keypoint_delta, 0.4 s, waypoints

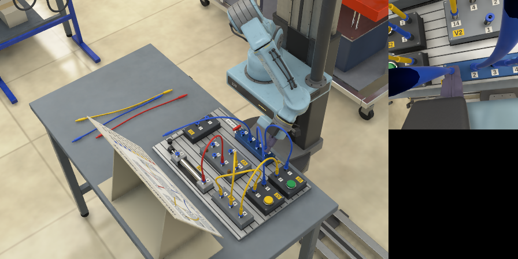R 178 1323 1100, -51 77 -39, -62 -1 78, 0. Base. Camera 1398, -4 74 67, 100 5 0

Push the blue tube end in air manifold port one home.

R502501499500498496500498496 B500500500
